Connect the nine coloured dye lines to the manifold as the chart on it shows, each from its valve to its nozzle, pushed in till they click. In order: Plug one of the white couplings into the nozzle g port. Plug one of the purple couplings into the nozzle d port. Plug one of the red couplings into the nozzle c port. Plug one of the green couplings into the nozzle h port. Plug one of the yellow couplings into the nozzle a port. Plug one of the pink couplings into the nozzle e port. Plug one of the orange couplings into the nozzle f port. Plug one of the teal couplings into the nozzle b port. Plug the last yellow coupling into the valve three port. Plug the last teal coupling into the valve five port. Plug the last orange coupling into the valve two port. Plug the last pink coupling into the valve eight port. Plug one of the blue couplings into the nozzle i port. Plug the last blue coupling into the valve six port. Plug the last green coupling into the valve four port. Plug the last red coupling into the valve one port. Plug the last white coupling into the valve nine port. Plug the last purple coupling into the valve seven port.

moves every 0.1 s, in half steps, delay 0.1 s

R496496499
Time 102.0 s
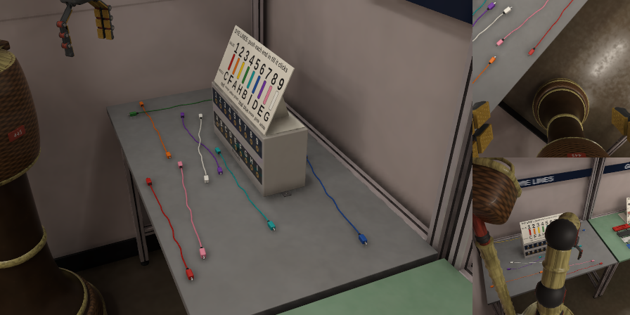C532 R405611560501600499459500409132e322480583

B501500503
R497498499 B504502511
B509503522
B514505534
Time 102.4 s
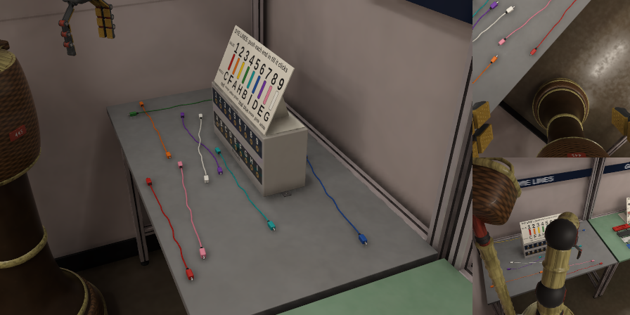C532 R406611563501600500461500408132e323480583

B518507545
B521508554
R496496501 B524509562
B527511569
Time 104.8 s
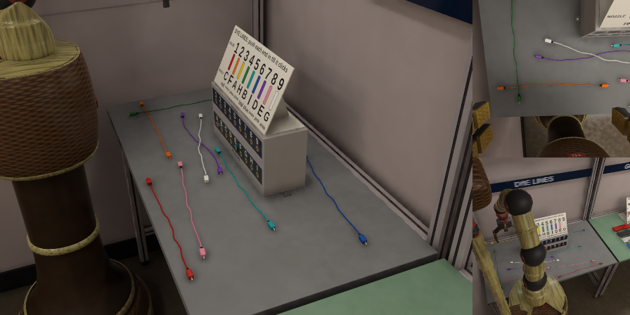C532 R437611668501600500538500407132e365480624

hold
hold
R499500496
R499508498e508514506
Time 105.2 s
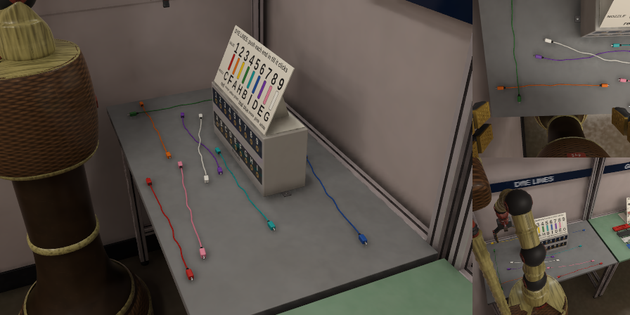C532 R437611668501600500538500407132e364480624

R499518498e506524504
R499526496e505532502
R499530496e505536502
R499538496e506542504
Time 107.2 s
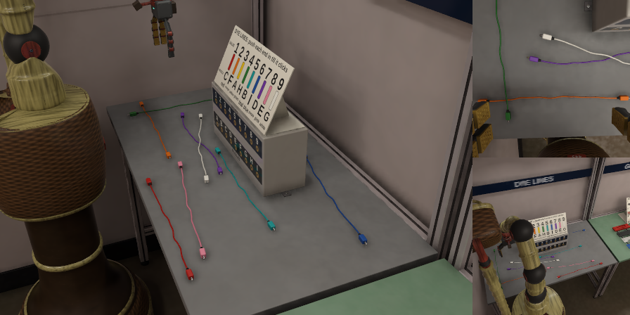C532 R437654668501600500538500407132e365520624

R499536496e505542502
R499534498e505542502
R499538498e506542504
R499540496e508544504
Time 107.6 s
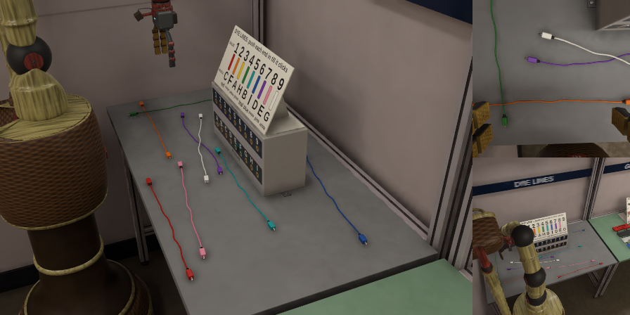C532 R437662668501600500538500407132e365529624

R499538496e505542502
R497536497e505542502
R497534499e505542502
R499538498e506542504
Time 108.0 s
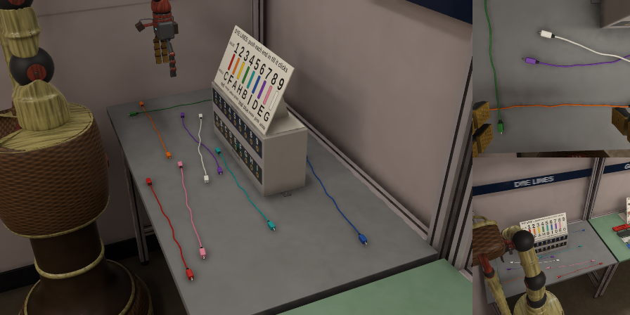C532 R437671668501600500538500407132e365538624

R499538498e508542504
R499538496e506540504
R499534496e505540502
R499534496e505540502
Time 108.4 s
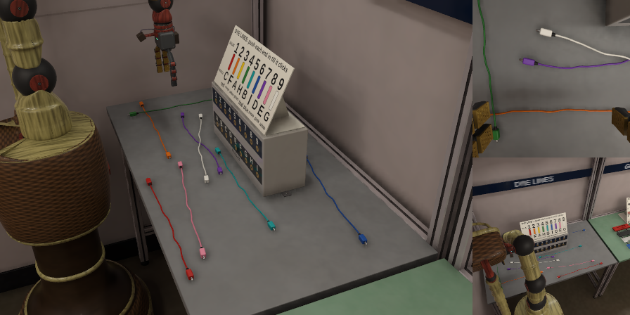C532 R437680668501600500538500407132e366546624

R499532498e505540502
R499530498e503540501
R499524498e500538500
R499514496e500526500
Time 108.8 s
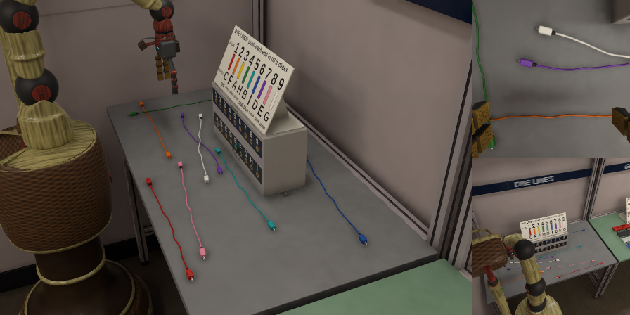C532 R437687668501600500538500407132e365554624

R499504496e503514503
hold
hold
R500500500500498500460
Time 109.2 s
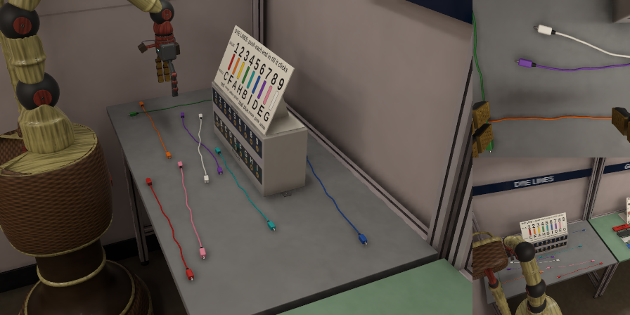C532 R437688668501600500538500407132e364558624

R510498503501486497460
R521494506503470497460
R532496508505456496500
R538500512504446494460
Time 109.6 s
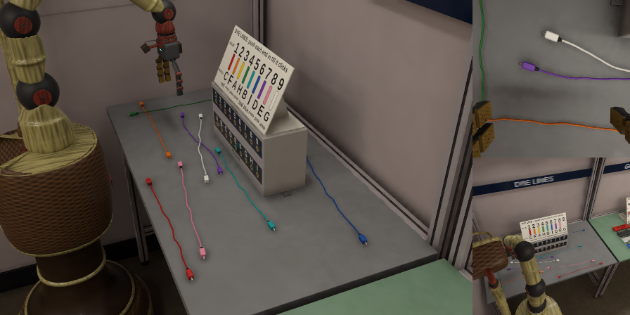C532 R440688669502600501552500414127e365558624

R542506513506442494460
R542510513506440494460
R544514512508438493460
R544516512509438495460
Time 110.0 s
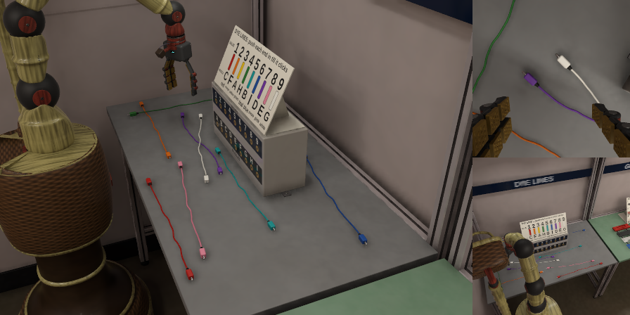C532 R450690673504600506583500444092e371560626

R544518512509438497460
R544520512509440497460
R542522511509442497460
R539524510509448497464
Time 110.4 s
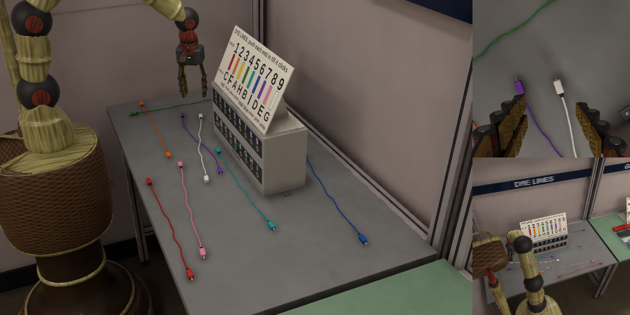C532 R460695676501599514599501487055e381564629

R525532506506462498500
R513538502504478499500
R502526499
R499506498
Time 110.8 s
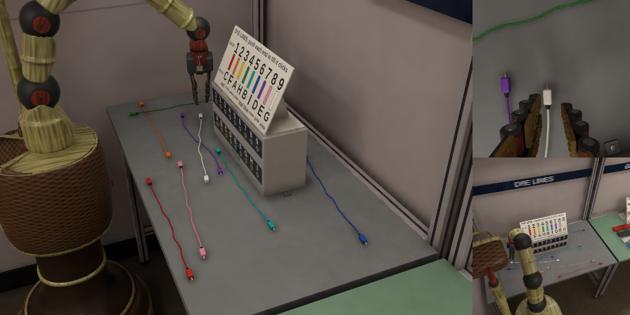C532 R465703677497598517599501511024e390569631

hold
hold
hold
hold
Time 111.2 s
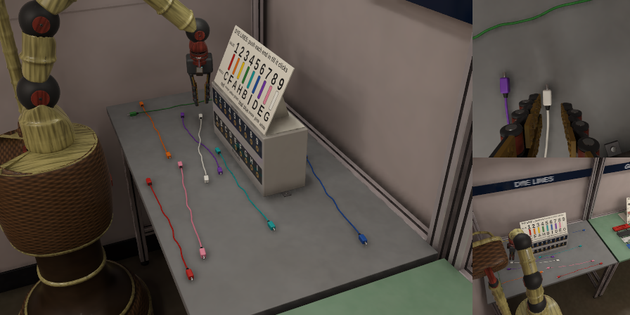C532 R465703677498598517599500511024e391569631

R501496496
R499494496
hold
hold
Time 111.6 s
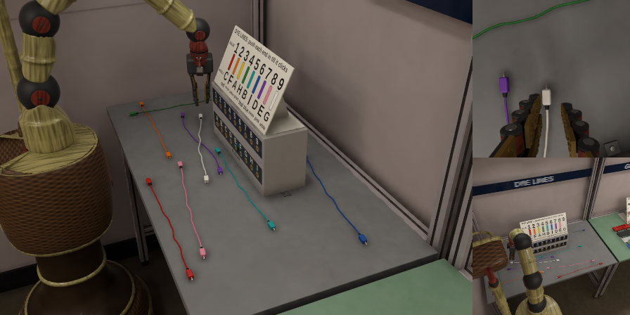C532 R465703677498598517599500511024e391569631

hold
R496520493
R492544490
R490552489501502502500
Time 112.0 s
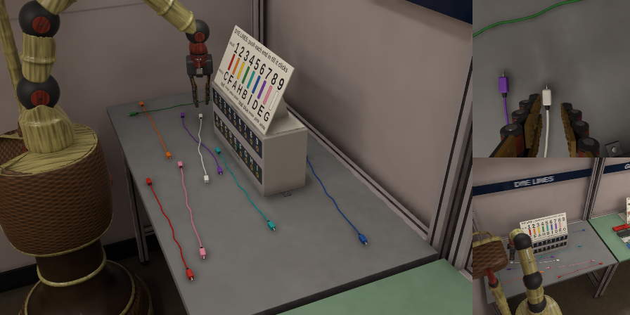C532 R464706677498598517599500511024e391570632

R493544492
R496536493
R496530495
R496522495
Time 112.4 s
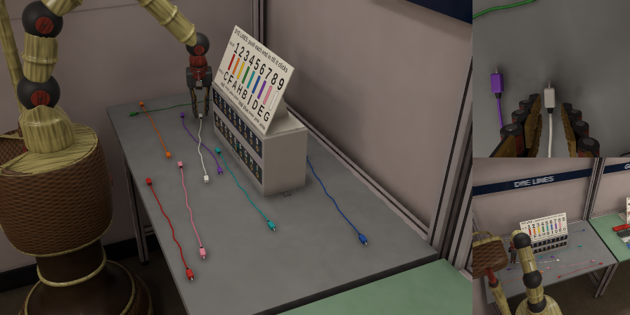C532 R463715676497598518599501510024e396574633

R497512497
R499504498
hold
hold
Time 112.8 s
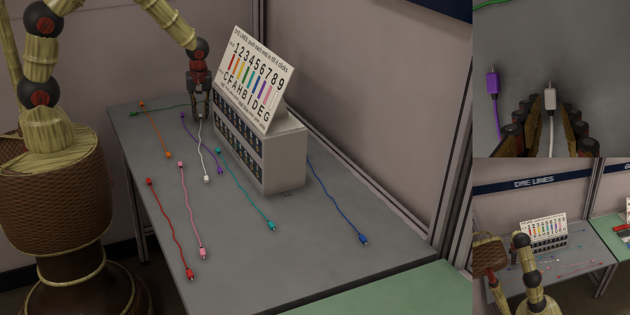C532 R463718675498598518599501510024e397575634

hold
hold
R497496497
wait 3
R499496498500500500476
hold
hold
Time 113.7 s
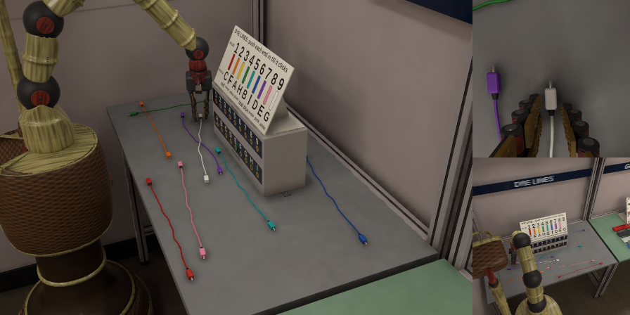C532 R463718675498598518599501510024e397575634

hold
hold
hold
hold
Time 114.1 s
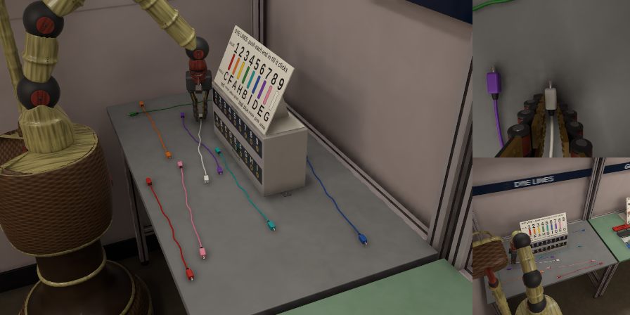C532 R463718675498598517599501510013e397575634

hold
hold
hold
R499472496
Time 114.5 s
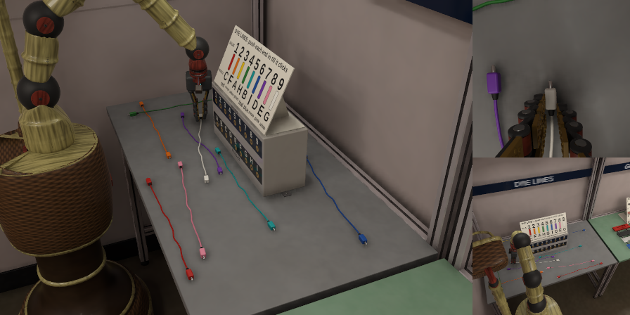C532 R463718675498598517599501510013e397575634

R493444498
R471422508500504500500
R443416519500510500500
R421414527498514501500
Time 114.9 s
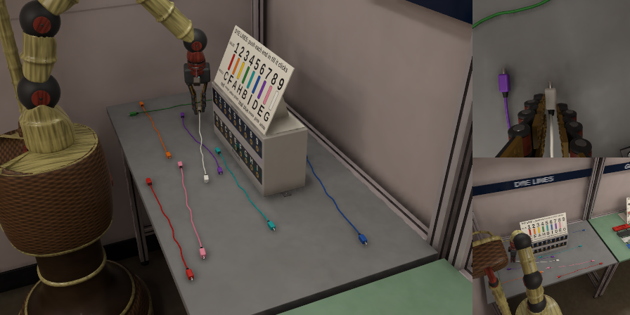C532 R461709676498598518600500509013e390570632

R408420534499516503500
R402426536501516502500
R400430534501516502500
R400430534501516502500
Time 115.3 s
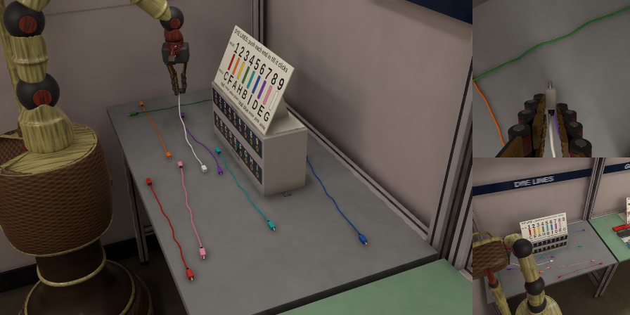C532 R442692683501599517600499498013e370561627

R400430534501518504500
R398430537501518504500
R398430537499516503500
R398430535499518503500
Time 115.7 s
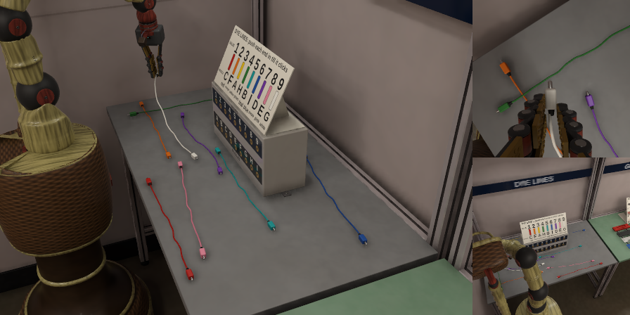C532 R421678691504598517599499484013e352555619

R400430528501520504500
R411432499501528504500
R433440464501534504500
R484470427501532504500
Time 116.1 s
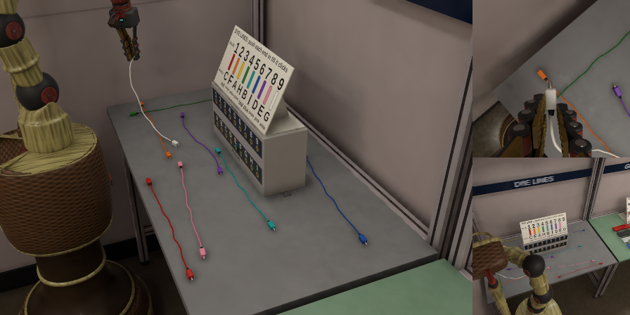C532 R400664696506598516595499469013e340554607

R535504404501528502500
R564524398499524503500
R573530399497520499500
R573530399497518497500
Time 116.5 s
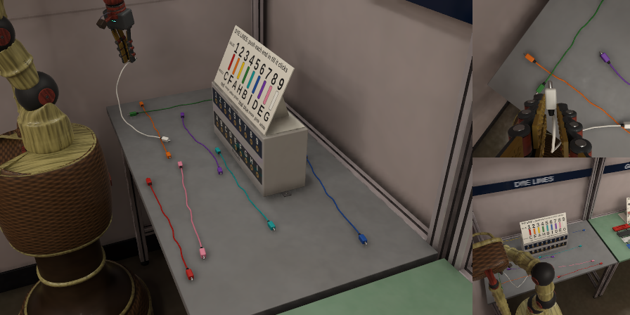C532 R404662678507598517587502450013e331555599

R570530396497518497500
R570530396497518497500
R570532396497518499500
R573532397496520499500
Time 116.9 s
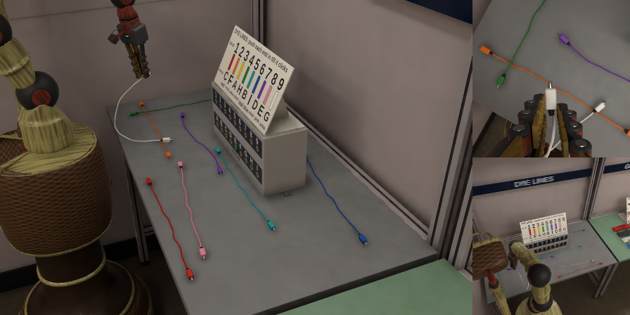C532 R419669657510598516579502439013e329555603

R573530397495520498500
R573530397497518497500
R573530397497518499500
R573530397497518499500
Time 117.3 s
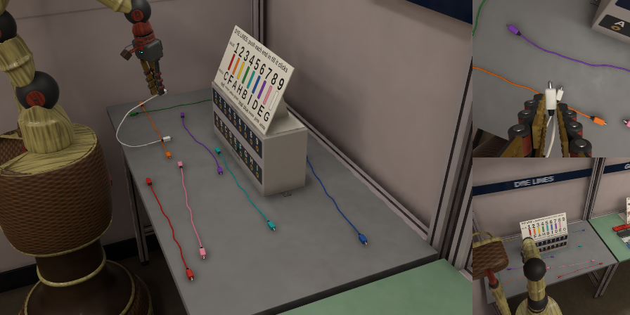C532 R434676636511598514571502429013e338555609

R573532397497518497500
R570532396497518497500
R570532396497518499500
R573532397497518499500
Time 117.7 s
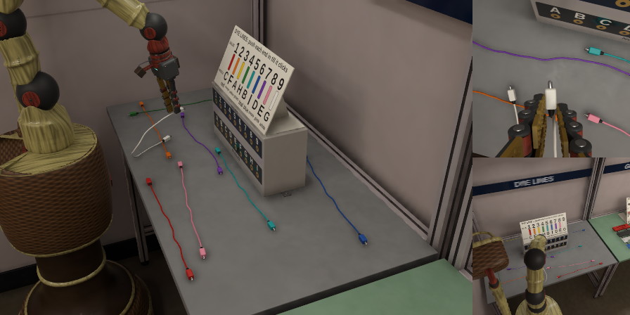C532 R449683615513598512561502421013e354556609

R573532397497518499500
R573532399497518497500
R571532400497518497500
R572534401497518499500
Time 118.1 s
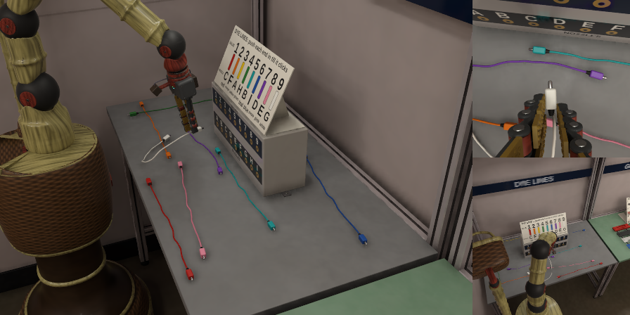C532 R465690594514598511550502414013e372560603

R576538406497518499500
R576546425497516499500
R571550448497512497500
R556546479497506497500
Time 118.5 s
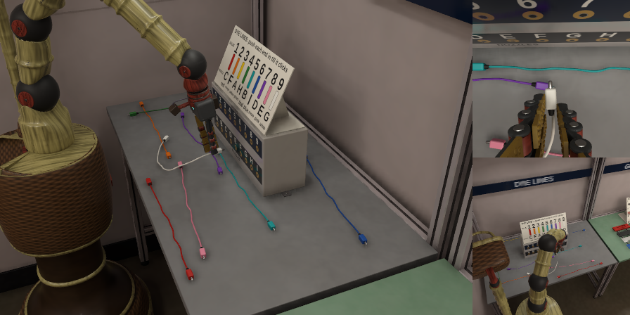C532 R481698575515599509539502408013e390568594

R539536502
R518520509
hold
hold
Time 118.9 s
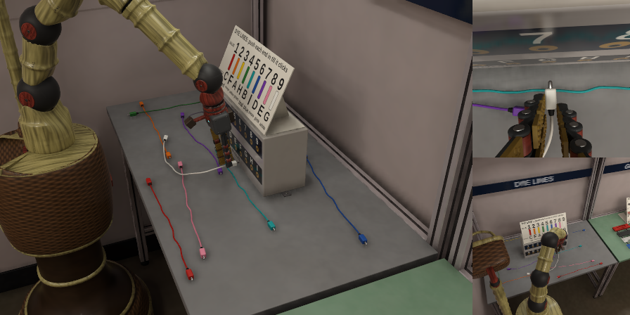C532 R490707573516599507537501407013e399574592

hold
hold
R500498500
R501498502
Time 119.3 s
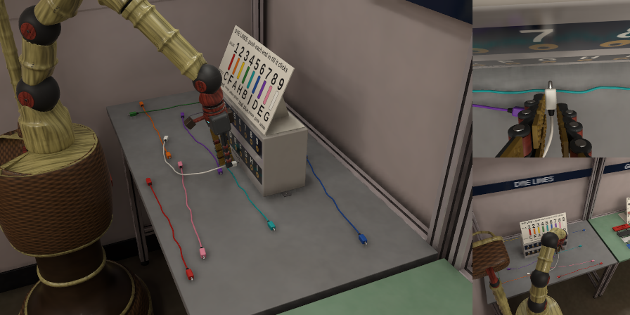C532 R490707573516598507537500407013e399574592

hold
hold
hold
R511492509499498498500
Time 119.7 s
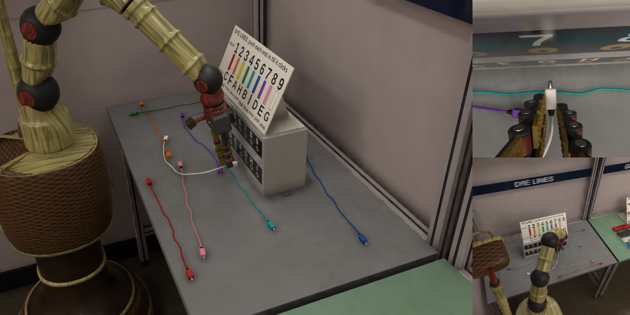C532 R490707573516598507537500407013e399574592

R524490515501496496500
R524494515
R516502509
R513500506
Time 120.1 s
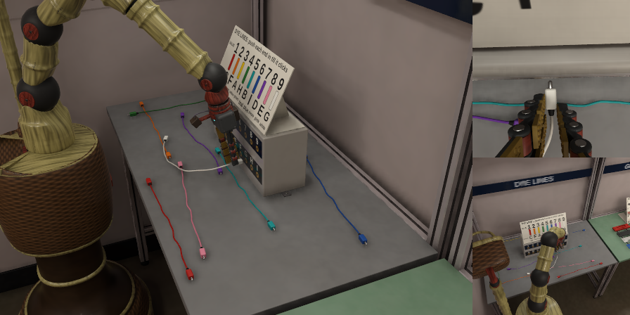C532 R495706575518598507538500408013e401575593

R513496508
R518496511
R523496511
R523496513
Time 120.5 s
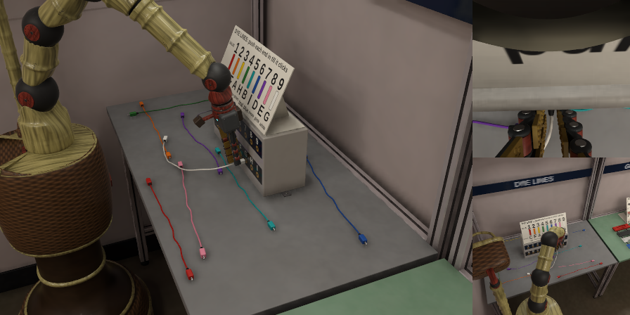C532 R496707576516598507538500408013e403577593

R520496510
R508498506
R499498503
R496498501
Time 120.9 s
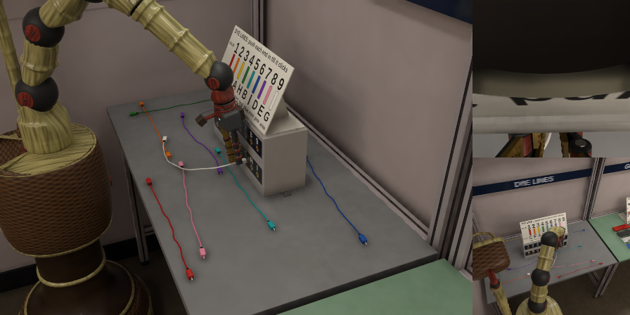C532 R497706576517598507539500408013e405577593

hold
hold
R499498503502500499511
hold
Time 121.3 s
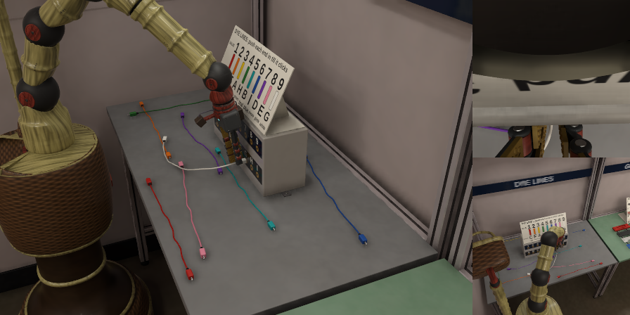C532 R497706576517598507538500408013e403576593

hold
hold
R496496501
R496494499499500498500
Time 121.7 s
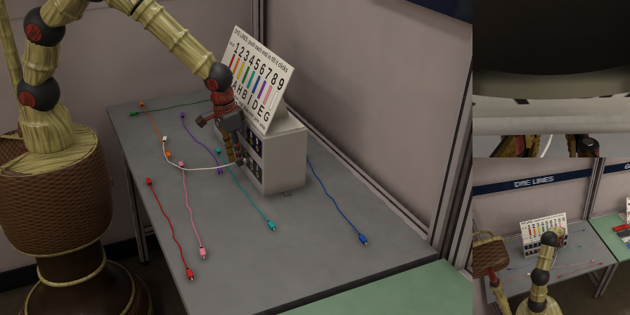C532 R498707576517598508539500408024e404577593

R486482496
R473460490
R461446490500512500500
R457448498500532500500
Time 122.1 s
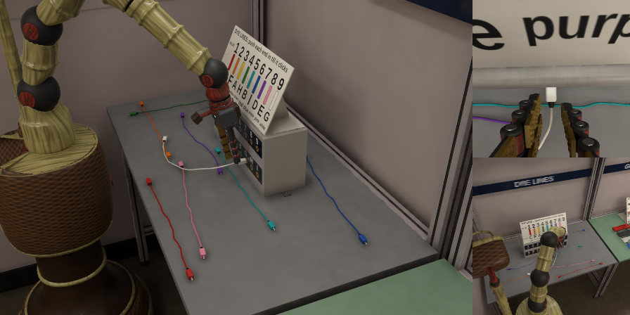C532 R494702575518598507538500407024e400574593

R460462505499550503500
R470476510499558503500
R477488512499560503500
R477494514501562502500
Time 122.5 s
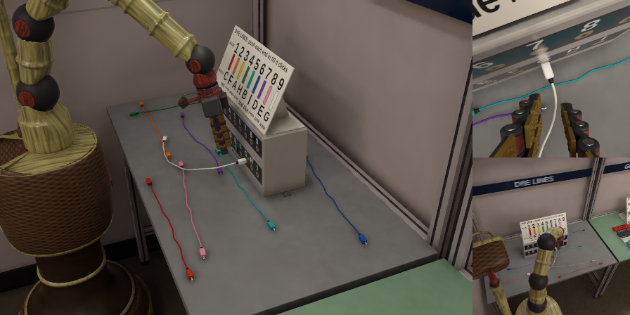C532 R487695576519598500502500400024e391568597

R479496513500562500500
R479498513501562502500
R482498515501562502500
R482498517499562503500
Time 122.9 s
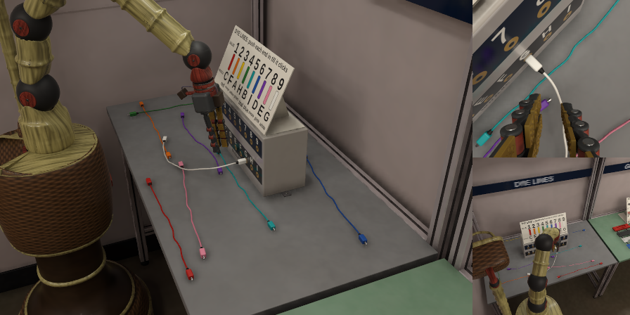C532 R483695579517598493457500410024e388566600

R482500517498562501500
R484500516500562500500
R484502514500562500500
R486502515501562502500
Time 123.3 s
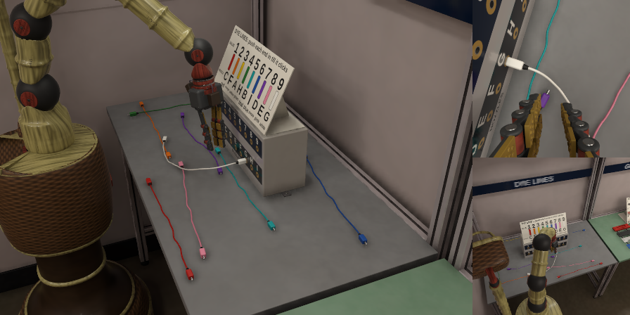C532 R480696582511598486422500438024e388566603

R489506517501562502500
R495510516500558500500
R506516517500544500500
R518526515500524500500
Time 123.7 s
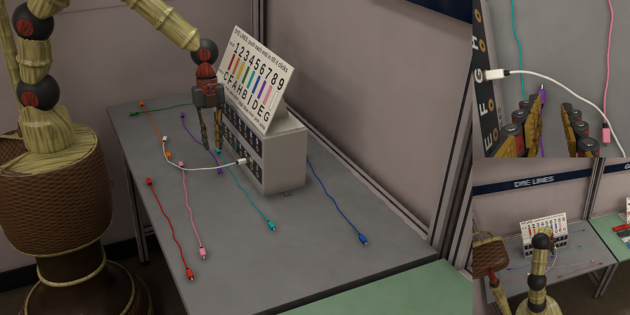C532 R479698585504598483403500476024e391568605

R521526512500510500500
hold
R501498502
hold
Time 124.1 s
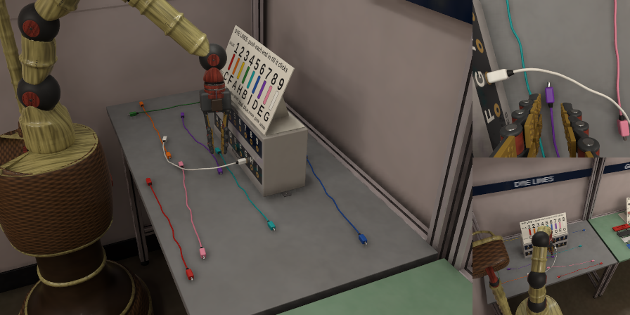C532 R483703587502598483401499484024e397572605

hold
Re510494499
hold
hold
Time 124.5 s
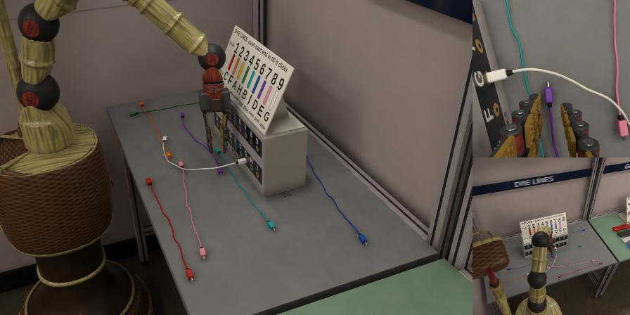C532 R482702587502598483401500484024e397571605

R497520503500498500500
R499542504501494497500
R499552504
R499544503499496498500
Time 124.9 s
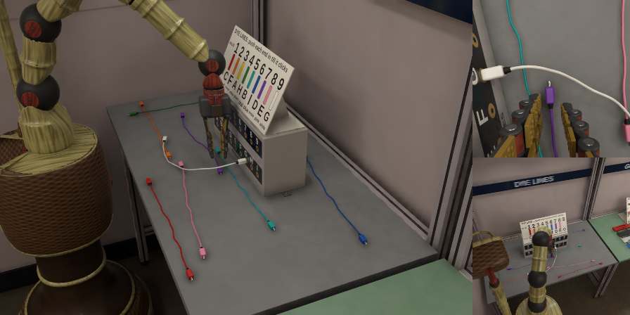C532 R483709588503599483402500481024e400573605

R499534503
R497528503500498500500
R498520501
R496514501
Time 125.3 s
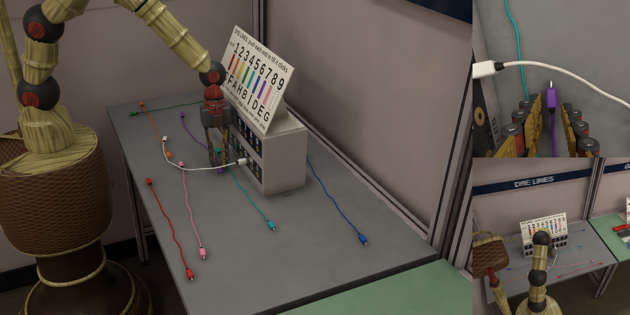C532 R483717588503599483402500480024e404576605

hold
hold
hold
hold
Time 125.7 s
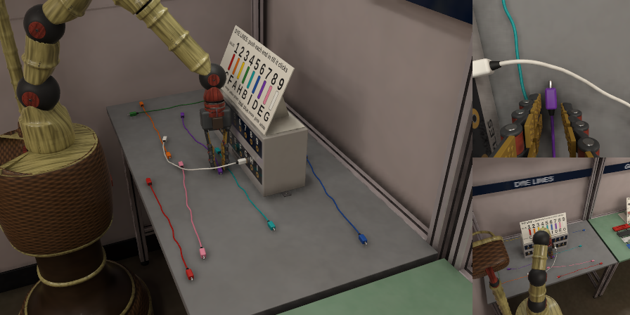C532 R483718588504599483402500480024e405577605

hold
hold
R496496501
hold
hold
hold
R498496501500500500476
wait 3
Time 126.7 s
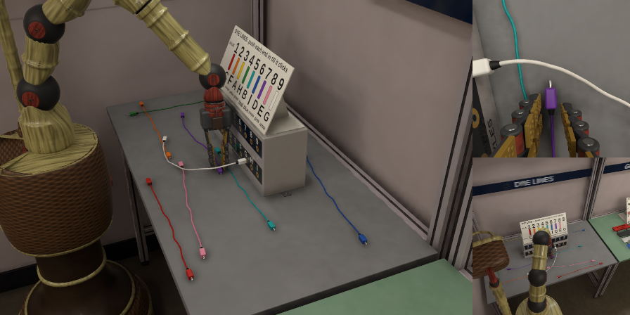C532 R483718588503599483402500480022e405577605

hold
hold
hold
hold
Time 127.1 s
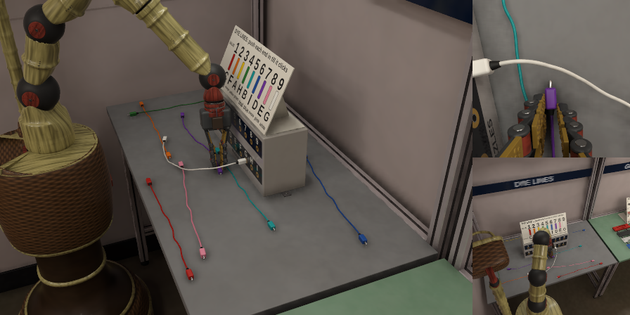C532 R483718588503599483402500480013e405577605

hold
hold
R493472498
R486446496499498498500
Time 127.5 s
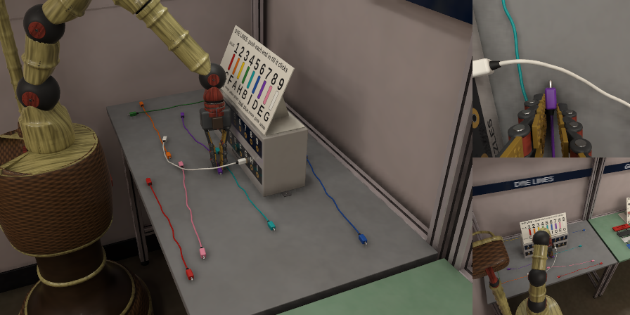C532 R483718588503599483402500480013e405577605

R480416496499490498500
R474402498500478500500
R473402501501462502500
R472412503501450502500
